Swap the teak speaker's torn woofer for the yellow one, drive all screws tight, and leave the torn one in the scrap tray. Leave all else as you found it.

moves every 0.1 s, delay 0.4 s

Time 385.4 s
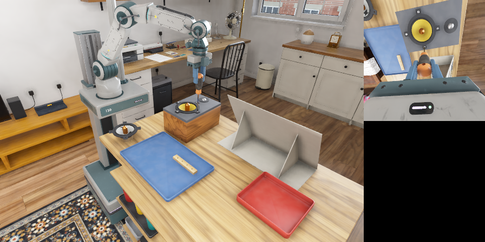C532 R523604502499600499582501557031e437535532

R498506499501512501500
R498506499501519501500
R498506499501524501500e514508503
R498506499501526501500e514508504
R497506498501526500500
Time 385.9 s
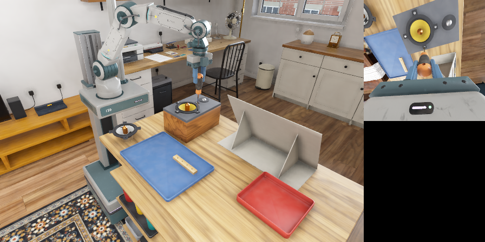C532 R523604502499600499588501547031e437535532

R498506499501526500500
R498506499501527501500
R498506499500527501500
R498506499500526501500
R497506499500526500500
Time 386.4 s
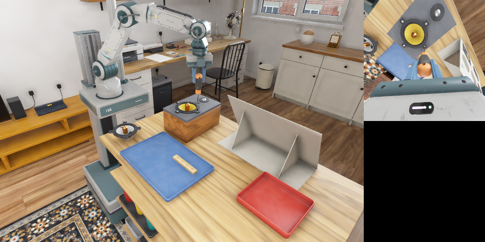C532 R522604502500600500600500502031e438535534

R497506499500527500500
R498506499500527501500
R498506500500526501500
R498506499500526501500
R498506499500526500500
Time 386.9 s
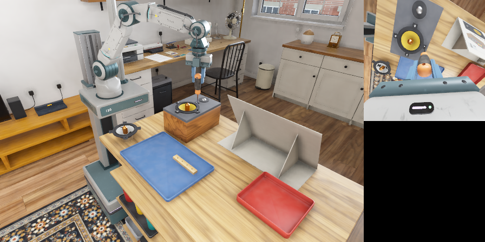C532 R522604503500600501589500454031e439534536

R498506500500522501500
R498506500500515501500
R498506499500508500500
R498506499
hold
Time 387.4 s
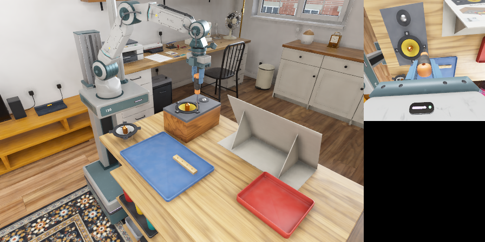C532 R522604503500600501558501419031e440534539

hold
R499506499501506501500
R499506499501512501500
R499506500500518501500
R498506500500524501500
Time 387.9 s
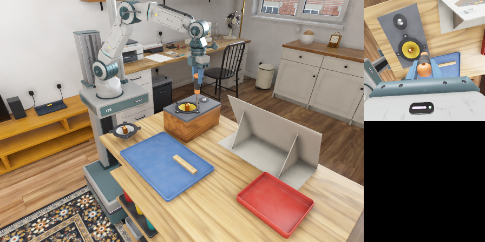C532 R521604503501600501552500415031e439533540

R498506500500526501500
R498506500501526501500
R498506500500521501500
R499506500500515501500
R499505499501509501500
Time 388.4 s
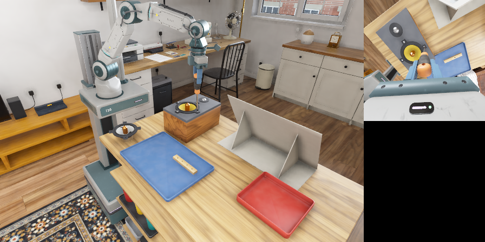C532 R522604504501600501514501401031e440533541

hold
hold
hold
R499498500
R499492500500498501500
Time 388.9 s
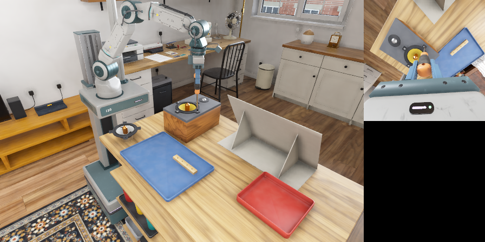C532 R522604504501600501494501400031e441533543

R499491500500489500500
R498497500500479500500
R499501499500466500500
R499501499501456500500
R498500499501453500500
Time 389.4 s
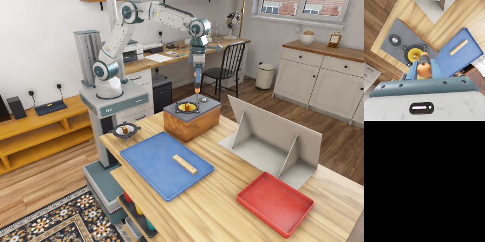C532 R522602504500600501502501400031e441533543

R498501499500452499500
R499502499500451499500e507508493
R499501499501451500500
R499501499501452500500
R499501500500452500500
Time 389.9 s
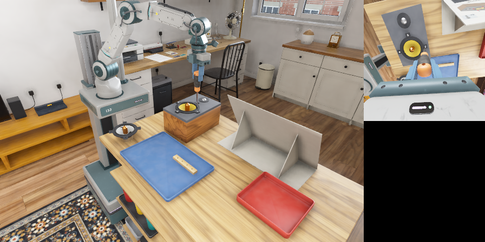C532 R521602504499600501572501431031e439533540

R499501500500451500500
R499502499500451500500
R499502498500451500500
R499502499501451500500
R499501500501452500500
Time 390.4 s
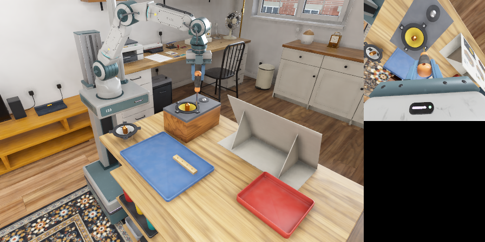C532 R521602504499600500597501525031e437534535

R499502499500452500500
R498501500500451500500
R498501501500451500500
R498501500500451500500e510510491
R499501499501451500500
